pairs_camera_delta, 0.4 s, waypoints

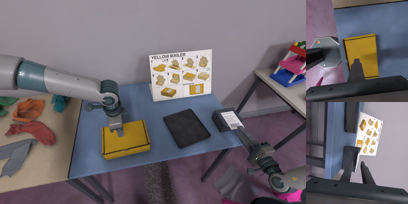R 446 148 760, -19 -61 77, -3 -78 -63, 30. L -149 147 685, 0 68 73, -23 -71 66, 0. Base. Camera 1514, 0 -69 -73

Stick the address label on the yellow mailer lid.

R: position x=-3 y=-12 z=+13 rotation rx=-0.1 ry=-0.2 rz=+0.2 | L: position x=+21 y=-71 z=+17 rotation rx=-0.3 ry=-0.1 rz=+0.3 | base forward=-1 left=+0 turn_left=+0.0
